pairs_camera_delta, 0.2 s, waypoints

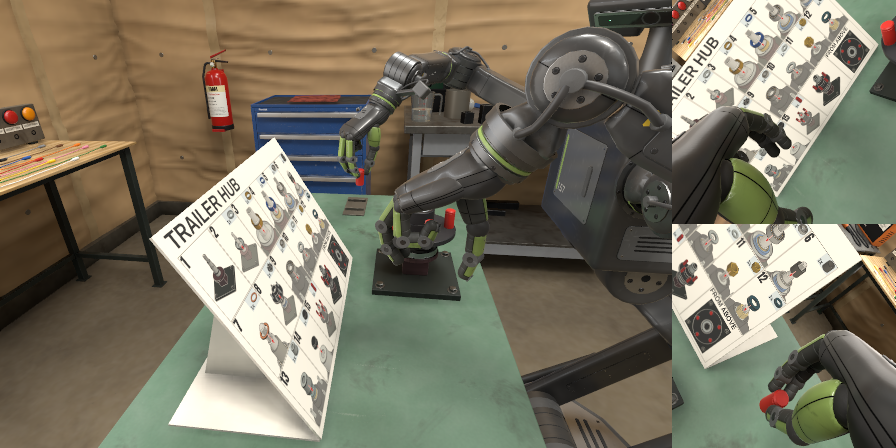R 54 -118 829, 2 90 43, -92 19 -35, 10, tips 15 34 124, 24 59 126, 6 59 125, -10 43 56, -22 41 51. L 109 40 428, 3 90 43, 83 22 -51, 60, tips 15 -9 124, 24 -84 125, 6 -84 125, -10 -41 66, -22 -39 60. Base. Camera 423, -2 -90 -43

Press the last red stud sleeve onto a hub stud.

R: position x=+28 y=+5 z=-45 rotation rx=-0.1 ry=-4.7 rz=-2.9 grip=-10 thumb thumb_x=+1 thumb_y=+12 thumb_z=-3 index index_x=-1 index_y=-7 index_z=-2 middle middle_x=+0 middle_y=-5 middle_z=-2 ring ring_x=+0 ring_y=+0 ring_z=+0 little little_x=+0 little_y=+0 little_z=+0 | L: position x=+0 y=+0 z=+0 rotation rx=+0.0 ry=+0.0 rz=+0.0 grip=-1 thumb thumb_x=+0 thumb_y=+0 thumb_z=+0 index index_x=+0 index_y=+0 index_z=+0 middle middle_x=+0 middle_y=+1 middle_z=+0 ring ring_x=+0 ring_y=+0 ring_z=+0 little little_x=+0 little_y=+0 little_z=+0 | base forward=+0 left=+0 turn_left=+0.0
